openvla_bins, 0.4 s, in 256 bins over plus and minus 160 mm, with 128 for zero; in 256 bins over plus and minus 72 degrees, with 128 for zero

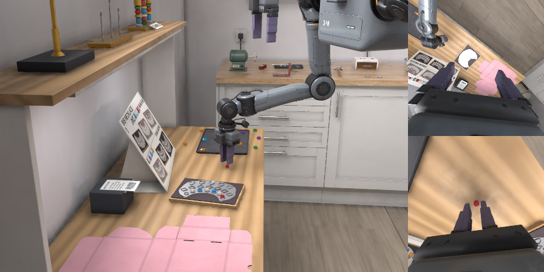R 90 93 1810, 1 95 33, 68 23 -69, 24. L 183 -306 1411, 1 95 32, 30 31 -90, 94. Base. Camera 709, -1 -95 -32

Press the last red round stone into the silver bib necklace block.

128 138 131 128 128 128 64 128 128 128 128 128 128 255 128 128 128
